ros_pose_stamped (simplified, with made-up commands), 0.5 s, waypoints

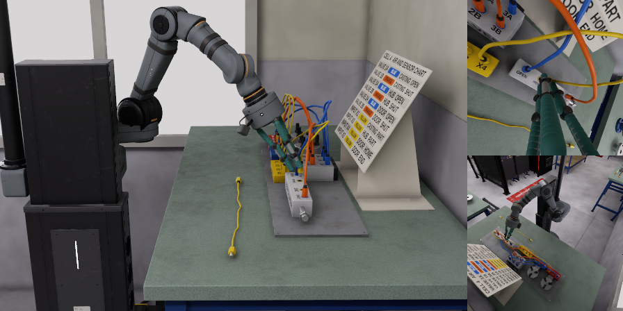R -97 -592 964, -9 -52 -85, -14 -84 52, 18. Base. Camera -1587 -400 1444, 96 -2 -29, -2 -100 -1
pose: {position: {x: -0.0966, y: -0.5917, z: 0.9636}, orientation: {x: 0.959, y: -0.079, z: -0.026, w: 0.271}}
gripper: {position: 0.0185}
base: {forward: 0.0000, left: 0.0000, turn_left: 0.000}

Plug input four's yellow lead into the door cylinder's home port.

pose: {position: {x: -0.0956, y: -0.5914, z: 0.9471}, orientation: {x: 0.960, y: -0.079, z: -0.024, w: 0.269}}
gripper: {position: 0.0004}
